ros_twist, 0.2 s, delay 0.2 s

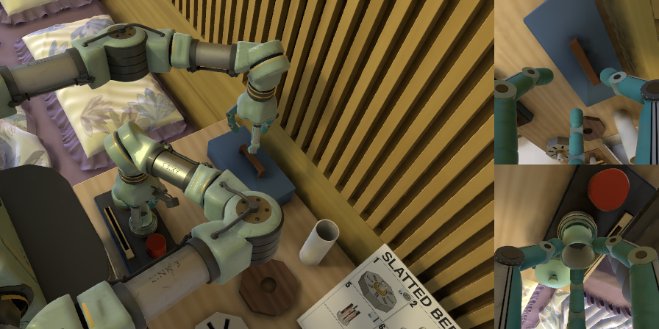R 332 61 874, 0 0 -100, -100 6 0, 35, tips 0 -26 146, 24 15 146, -20 12 146. L 636 69 948, -1 0 -100, 100 -2 -1, 62, tips 0 40 146, 34 -19 147, -34 -19 146. Camera 182 -389 1741, 41 40 -82, 81 -57 13

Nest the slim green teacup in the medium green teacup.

right_twist: {linear: {x: 0.001, y: -0.001, z: -0.024}, angular: {x: 0.00, y: 0.00, z: 0.00}}
right_gripper: {position: 0.021}
right_thumb: {thumb_x: 0.000, thumb_y: 0.000, thumb_z: 0.000}
right_index: {index_x: 0.000, index_y: 0.000, index_z: 0.000}
right_middle: {middle_x: 0.000, middle_y: 0.000, middle_z: 0.000}
left_twist: {linear: {x: 0.000, y: 0.000, z: 0.000}, angular: {x: 0.00, y: 0.00, z: 0.00}}
left_gripper: {position: 0.063}
left_thumb: {thumb_x: 0.000, thumb_y: 0.000, thumb_z: 0.000}
left_index: {index_x: 0.000, index_y: 0.000, index_z: 0.000}
left_middle: {middle_x: 0.000, middle_y: 0.000, middle_z: 0.000}
